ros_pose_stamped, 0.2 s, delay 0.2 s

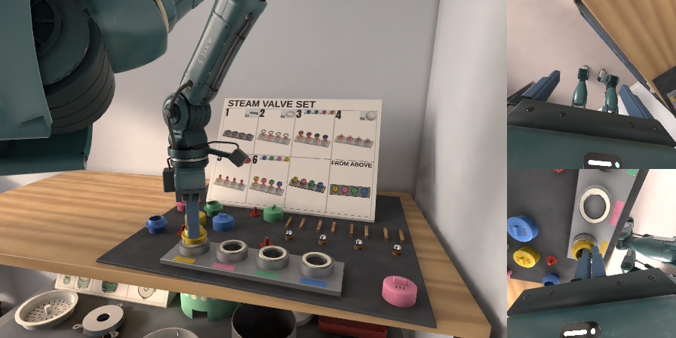R 304 -355 884, -1 0 -100, -99 11 1, 5. L 398 124 1057, 0 0 -100, 0 -100 0, 110. Base. Camera -245 -308 1141, 93 -27 -26, -28 -96 -1
right_pose: {position: {x: 0.3039, y: -0.3555, z: 0.8839}, orientation: {x: 0.666, y: -0.746, z: -0.004, w: 0.001}}
right_gripper: {position: 0.0049}
left_pose: {position: {x: 0.3979, y: 0.1237, z: 1.0567}, orientation: {x: 1.000, y: 0.000, z: 0.000, w: 0.000}}
left_gripper: {position: 0.1100}
base: {forward: 0.0000, left: 0.0000, turn_left: 0.000}

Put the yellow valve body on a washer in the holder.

right_pose: {position: {x: 0.3041, y: -0.3555, z: 0.8737}, orientation: {x: 0.666, y: -0.746, z: -0.003, w: 0.000}}
right_gripper: {position: 0.0189}
left_pose: {position: {x: 0.3978, y: 0.1237, z: 1.0567}, orientation: {x: 1.000, y: 0.000, z: 0.000, w: 0.000}}
base: {forward: -0.0001, left: 0.0000, turn_left: 0.000}
